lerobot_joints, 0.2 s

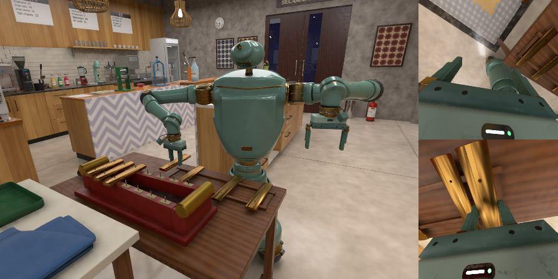R joints 92 85 -102 136 99 -90 100, 339 -347 78, 0 0 -100, -34 -94 0, 43. L joints 116 63 -94 113 138 -116 90, 468 299 242, -1 0 -100, 0 -100 0, 110. Torso joints 230. Base. Camera 1352 42 555, -93 -20 -32, -20 98 -3
{"right_j1.pos": 91.8, "right_j2.pos": 85.3, "right_j3.pos": -102.2, "right_j4.pos": 136.2, "right_j5.pos": 98.6, "right_j6.pos": -89.5, "right_j7.pos": 99.8, "right_grip.pos": 39, "left_j1.pos": 115.7, "left_j2.pos": 62.5, "left_j3.pos": -93.8, "left_j4.pos": 113.4, "left_j5.pos": 137.8, "left_j6.pos": -116.3, "left_j7.pos": 89.9, "left_grip.pos": 100, "t1.pos": 229.7, "forward.pos": 0.0, "left.pos": 0.0, "turn_left.pos": 0.0}

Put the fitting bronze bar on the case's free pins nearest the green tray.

{"right_j1.pos": 92.2, "right_j2.pos": 85.4, "right_j3.pos": -101.9, "right_j4.pos": 136.5, "right_j5.pos": 99.2, "right_j6.pos": -90.1, "right_j7.pos": 100.1, "right_grip.pos": 30, "left_j1.pos": 115.6, "left_j2.pos": 62.6, "left_j3.pos": -93.8, "left_j4.pos": 113.4, "left_j5.pos": 137.8, "left_j6.pos": -116.2, "left_j7.pos": 89.8, "left_grip.pos": 100, "t1.pos": 230.0, "forward.pos": 0.0, "left.pos": 0.0, "turn_left.pos": 0.0}
